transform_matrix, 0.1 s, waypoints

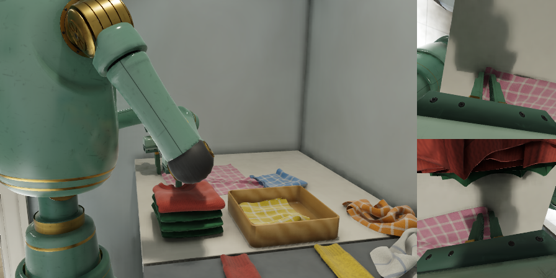R 316 -115 814, 3 3 -100, -96 28 -2, 13. L 369 104 813, 4 -1 -100, 96 -28 4, 14. Base. Camera -233 -977 1222, 58 78 -24, 81 -59 1
right matrix: -0.277 -0.960 0.032 0.316 -0.960 0.278 0.029 -0.115 -0.037 -0.023 -0.999 0.814; gripper: 0.013
left matrix: 0.282 0.958 0.040 0.369 0.959 -0.282 -0.007 0.104 0.005 0.041 -0.999 0.813; gripper: 0.014
base: 0.000 0.000 0.000

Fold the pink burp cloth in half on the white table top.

right matrix: -0.278 -0.960 0.029 0.322 -0.960 0.279 0.031 -0.117 -0.037 -0.019 -0.999 0.812; gripper: 0.007
left matrix: 0.283 0.958 0.051 0.374 0.959 -0.283 -0.006 0.102 0.008 0.050 -0.999 0.812; gripper: 0.008
